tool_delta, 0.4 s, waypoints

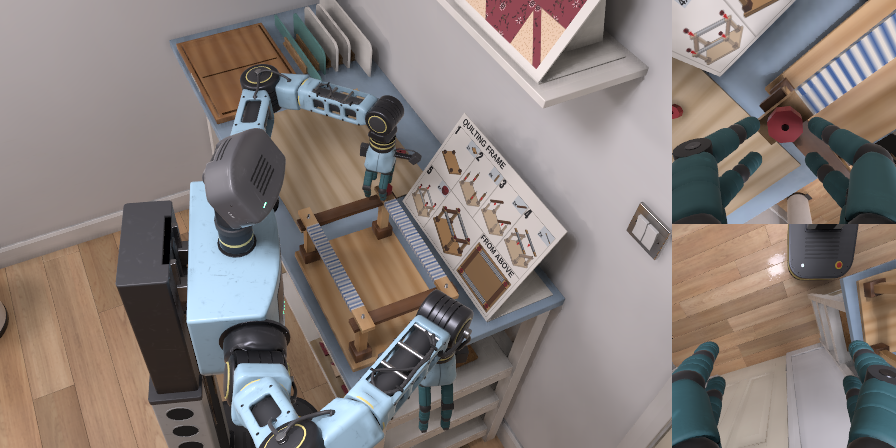R 172 1121 580, 0 100 0, -11 0 99, 112, tips 19 -66 131, 19 66 131, -19 66 131, -19 -66 131. L 119 1249 1179, 0 100 0, -27 0 -96, 42, tips 19 29 132, 19 -29 132, -19 -29 131, -19 29 131. Base. Camera 2259, 1 76 65, 100 -1 0

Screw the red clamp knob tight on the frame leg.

R500500500500500500500 L506515500500500398500t500501500i500499500m500501500r500499500 B500500500
